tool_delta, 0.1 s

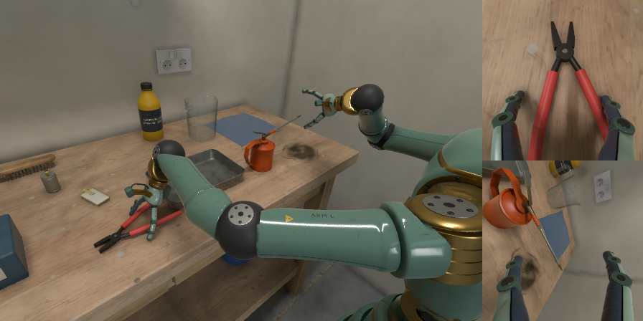R 196 245 691, -60 42 68, -12 -89 44, 83, tips 0 -50 97, 0 49 97. L -203 435 417, -37 87 -33, -67 0 74, 83, tips 0 48 96, 0 -46 97. Camera 447, 3 52 85, 100 -5 0

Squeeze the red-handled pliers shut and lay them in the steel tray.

R500500500t500500500i500499500 L498488499504500493499t500499501i500500500
